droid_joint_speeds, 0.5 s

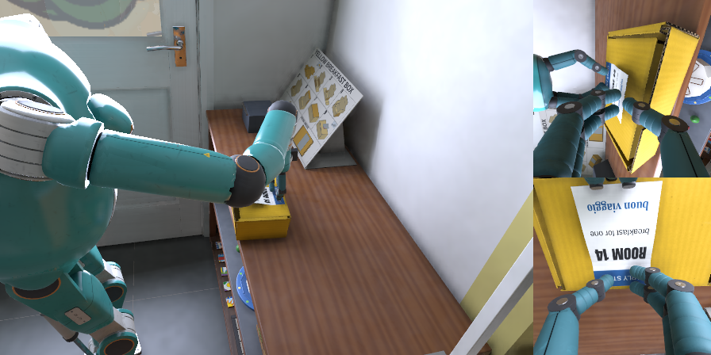R joints 73 34 -63 74 70 -87 -22, 535 -114 848, 5 -1 -100, 28 96 0, 20, tips 0 -19 146, 12 18 147, -12 17 147. L joints 16 -4 -48 108 -32 -68 41, 429 -86 857, 84 -23 -50, -50 7 -86, 2, tips 0 9 144, 12 -9 145, -12 -11 146. Torso joints 486. Base. Camera 88 -826 1533, 40 69 -61, 89 -44 8

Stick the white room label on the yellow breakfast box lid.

[0.00, 0.00, 0.00, 0.01, 0.00, 0.00, 0.00, 0.97, 0.000, 0.007, -0.004, 0.000, -0.008, -0.002, 0.000, -0.004, -0.001, -0.02, 0.00, -0.01, 0.02, -0.01, -0.01, 0.00, 0.94, 0.000, 0.000, 0.000, 0.000, -0.005, 0.002, 0.000, 0.000, 0.000, 0.000, 0.000, 0.000, 0.000]
